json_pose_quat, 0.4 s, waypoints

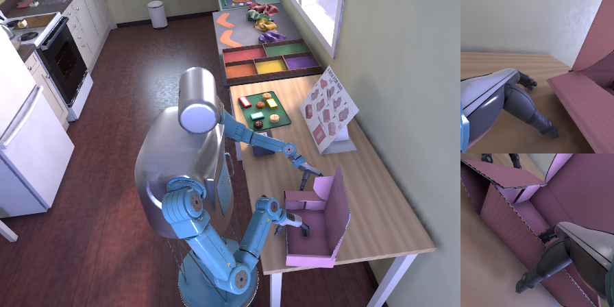R 388 -56 19, -3 -7 -100, 99 13 -4, 96, tips 15 -12 123, 22 105 124, 4 104 126. L 499 161 24, 2 -79 -61, -100 -2 0, 96, tips 15 12 123, 21 -106 124, 4 -106 125. Base. Camera 314 -747 1166, -14 70 -70, 99 10 -9
{"right": {"position": [0.388, -0.056, 0.019], "rotation": [0.012, 0.657, 0.753, -0.037], "gripper": 0.096, "thumb": [0.015, -0.012, 0.123], "index": [0.022, 0.105, 0.124], "middle": [0.004, 0.104, 0.126]}, "left": {"position": [0.499, 0.161, 0.024], "rotation": [0.307, 0.642, -0.628, 0.316], "gripper": 0.096, "thumb": [0.015, 0.012, 0.123], "index": [0.021, -0.106, 0.124], "middle": [0.004, -0.106, 0.125]}, "base": [0.000, 0.000, 0.000]}

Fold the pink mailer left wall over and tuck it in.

{"right": {"position": [0.388, -0.059, 0.009], "rotation": [-0.002, 0.658, 0.751, -0.055], "thumb": [0.014, -0.012, 0.123], "middle": [0.003, 0.115, 0.125]}, "left": {"position": [0.505, 0.119, 0.025], "rotation": [0.310, 0.636, -0.633, 0.313], "thumb": [0.016, 0.012, 0.123]}}
